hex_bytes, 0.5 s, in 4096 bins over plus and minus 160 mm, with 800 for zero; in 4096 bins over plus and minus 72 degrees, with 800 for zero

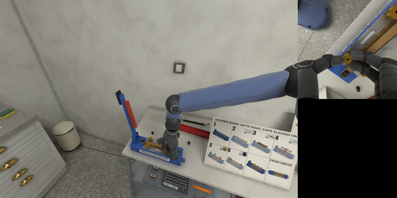R 120 684 466, 0 100 0, -33 0 94, 15, tips 0 -20 159, 15 17 160, -15 17 160. Camera 766, 0 54 84, 100 0 0

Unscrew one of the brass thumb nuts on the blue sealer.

7F18068027FD803680ED18007CC8008007FF7F58007A77FA
